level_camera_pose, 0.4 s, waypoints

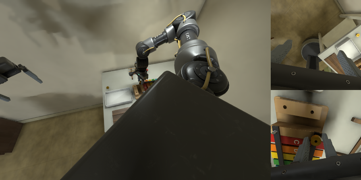R 46 608 475, 1 100 0, -60 0 80, 31. L -473 317 209, 0 100 0, 66 0 75, 110. Base. Head -49 57. Camera 690, 0 84 54, 100 0 0
R511652369501600500440500580031 L382579302500600500566500575110 B500500500 E500500

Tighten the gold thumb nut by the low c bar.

R512652369501600500403501523031 E501500
